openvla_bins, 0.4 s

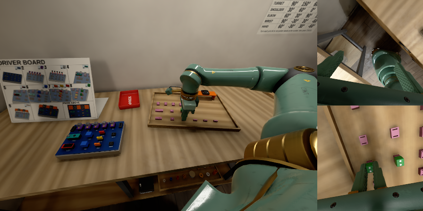R 125 55 523, 0 77 64, 6 -64 77, 13. L -490 159 84, 0 77 64, 79 -39 47, 110. Base. Head -38 40. Camera 413, 0 -77 -64

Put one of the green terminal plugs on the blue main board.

128 113 115 128 128 128 0 128 128 128 128 128 128 255 128 128 128 128 128
